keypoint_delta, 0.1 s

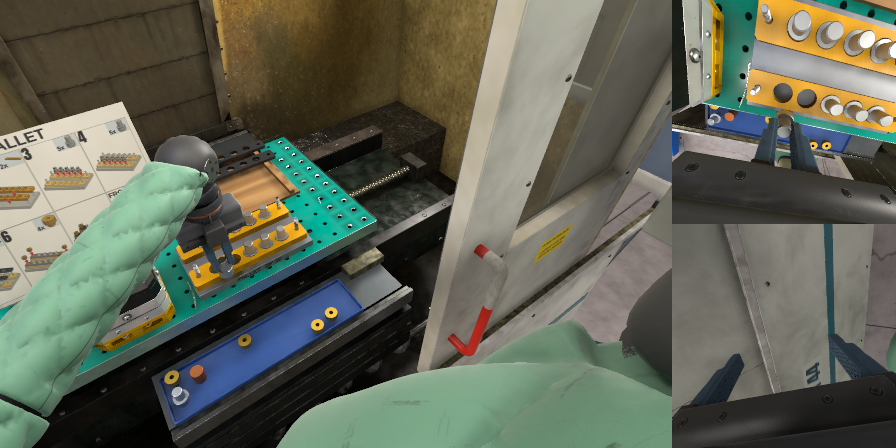R 512 843 405, -47 58 67, 36 81 -45, 110. L -230 540 472, 0 100 0, 83 0 56, 16. Base. Camera 1568, -3 70 72, 100 4 0

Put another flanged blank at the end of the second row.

R500500500501500500500500500 L503497532486500492513500510 B500500500
